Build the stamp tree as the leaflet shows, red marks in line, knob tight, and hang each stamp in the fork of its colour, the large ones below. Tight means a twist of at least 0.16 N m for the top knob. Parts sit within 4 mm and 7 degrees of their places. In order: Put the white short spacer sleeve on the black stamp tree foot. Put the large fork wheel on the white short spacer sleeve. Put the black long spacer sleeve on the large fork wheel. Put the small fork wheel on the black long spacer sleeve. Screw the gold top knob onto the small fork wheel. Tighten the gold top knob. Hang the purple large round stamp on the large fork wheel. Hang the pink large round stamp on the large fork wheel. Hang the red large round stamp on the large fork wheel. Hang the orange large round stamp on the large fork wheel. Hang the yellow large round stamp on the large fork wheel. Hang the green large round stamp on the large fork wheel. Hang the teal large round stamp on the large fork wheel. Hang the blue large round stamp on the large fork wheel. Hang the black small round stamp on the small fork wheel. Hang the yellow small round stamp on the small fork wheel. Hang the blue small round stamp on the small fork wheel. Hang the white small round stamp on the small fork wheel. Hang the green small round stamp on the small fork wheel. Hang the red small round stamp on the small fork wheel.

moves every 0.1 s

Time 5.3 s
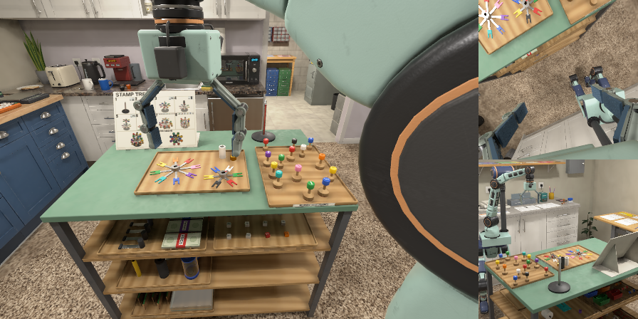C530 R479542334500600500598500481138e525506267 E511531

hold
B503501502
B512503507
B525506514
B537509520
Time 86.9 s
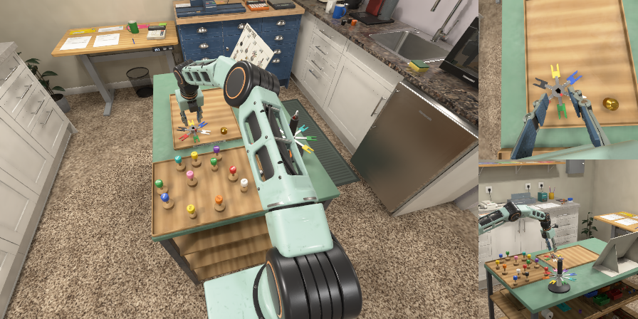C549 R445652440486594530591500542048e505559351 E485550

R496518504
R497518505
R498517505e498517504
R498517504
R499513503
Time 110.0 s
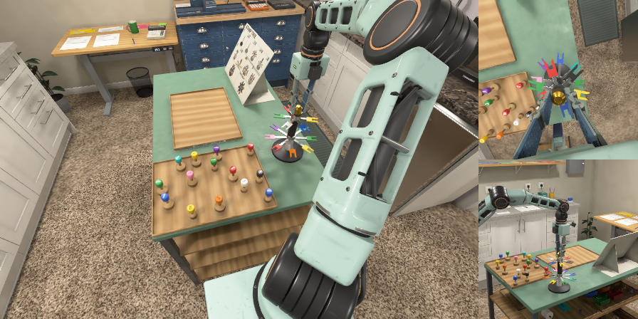C549 R552613412500600500596500528030e556526326 E485550

R500503500
R501503499
R501503499
R500499500
R500499499
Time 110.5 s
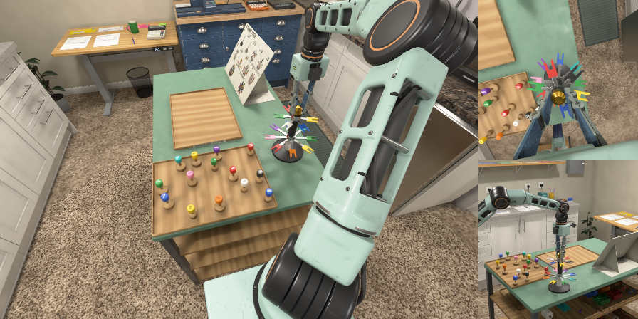C549 R552614412499600500596501528030e557526326 E485550

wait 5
R500500498
R500501498
R500502498500508500500
R500503498500518500500
R500502498499530500500
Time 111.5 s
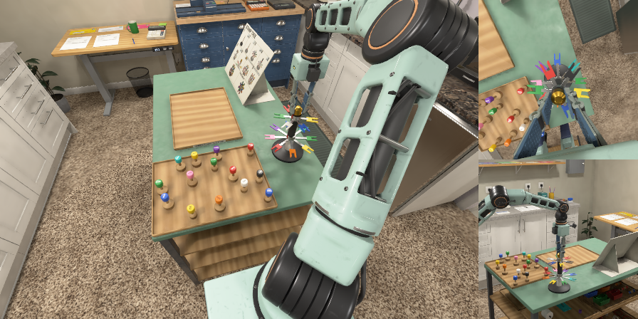C549 R552614412499600501599500515030e556526326 E485550

R500502498499540500500
R500502498499546499500
R500502498499547500500
R499502498499547500500
R499502498499547499500
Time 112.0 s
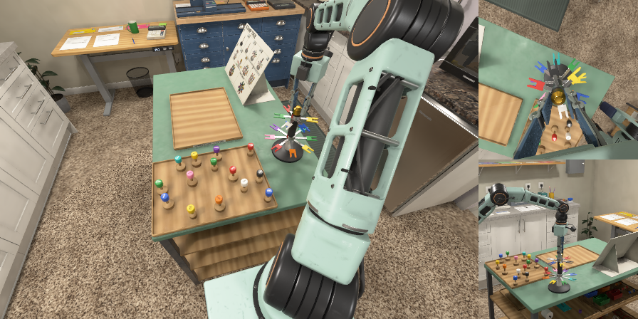C549 R553614412500600500579500439030e550523327 E485550

R499501498500547500500
R499502499500546500500
R499502499499547500500
R498502499499547500500
R498501499500547500500
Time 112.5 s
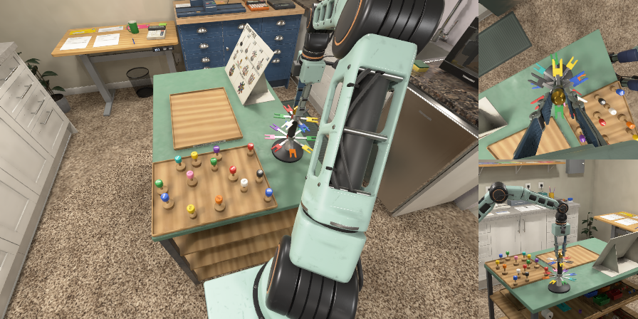C549 R553614412500600500504500400030e543522327 E485550

R498501500499547500500
R498502500499547500500
R498502500500547499500
R498501500500546500500
R499502501500546500500
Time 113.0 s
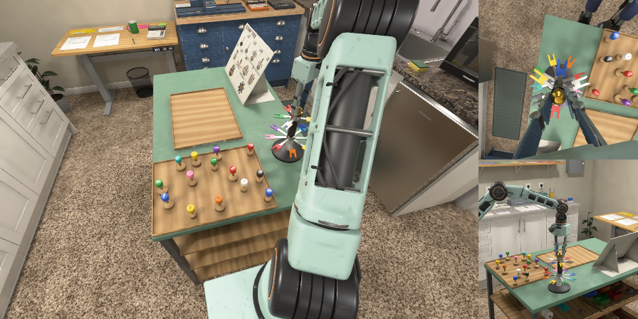C549 R553614412500600500426500433030e537521328 E485550

R499502501500547500500
R499501501500541500500
R499501501500531500500
R499501501500519500500
R500501501500508500500
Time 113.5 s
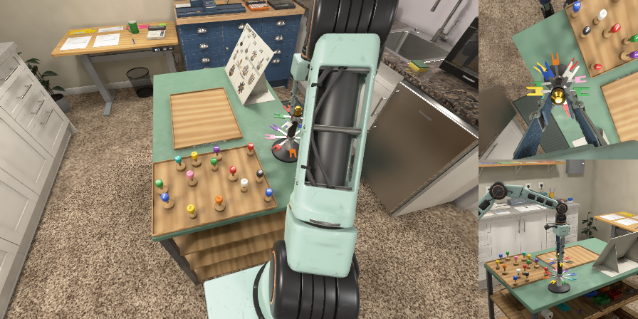C549 R552614412500600500400500491030e533521329 E485550

hold
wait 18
R500500500500500500517
hold
hold
R500500500
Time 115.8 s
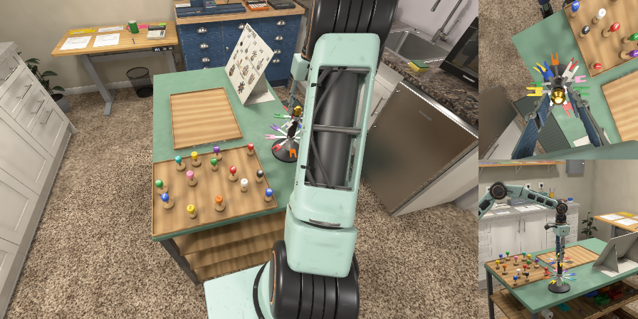C549 R552614411500600500400500493047e533521329 E485550

hold
hold
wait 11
R500500500500497500500
R500500500500486500500
R500500500500475500500
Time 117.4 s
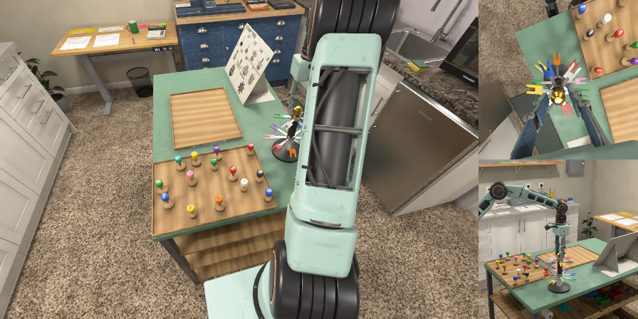C549 R552614411500600500402500479047e533521329 E485550

R501500500500470500500
R501500500500469500500
R500500500500469500500
R500500500500470500500
R500500500500470500500
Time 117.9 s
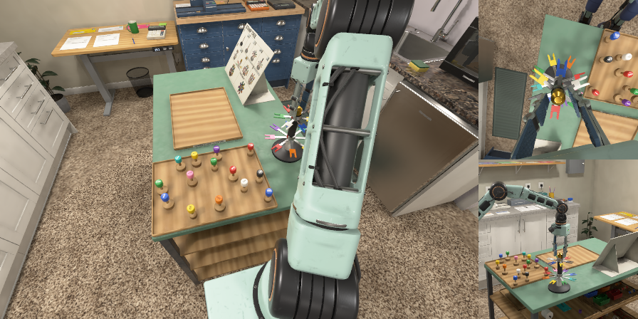C549 R553614411501600500426500433047e536521328 E485550

R500500500500469501500
R500500500500469500500
R500500500500470500500
R500500500500470500500
R500500500500469500500
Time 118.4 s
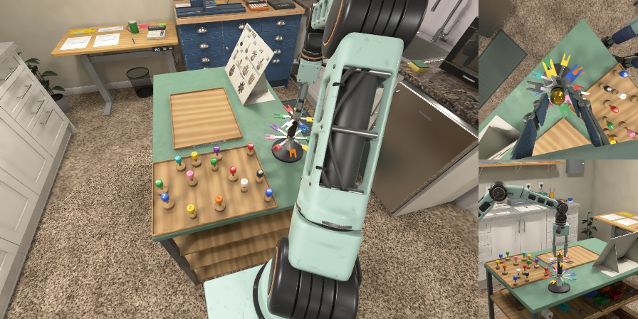C549 R552614411500600500481500402047e539521328 E485550

R500500500500469500500
R500500500500470500500
R499500500499470500500
R500500499499469500500
R500501500500469501500
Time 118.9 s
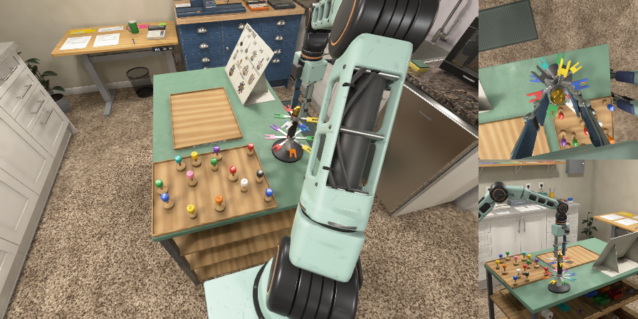C549 R552614411500600500538499408047e542522327 E485550

R500501499500469501500
R500500500500470500500
R500500500500470500500
R500500500500470500500
R500500500500469500500
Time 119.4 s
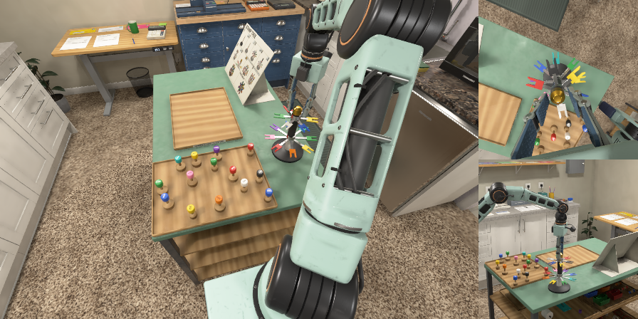C549 R552614411500600500583500444047e545522327 E485550

R500500500500470500500
R500500500500470500500
R500500500500469500500
R500500500500469500500
R500500500500472500500
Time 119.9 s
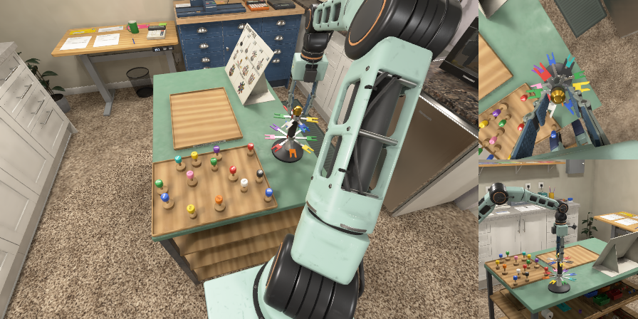C549 R552614411500600500600500498047e548523326 E485550

R500500500500484500500
hold
hold
R500500500500500500500
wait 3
R499500500500500500460
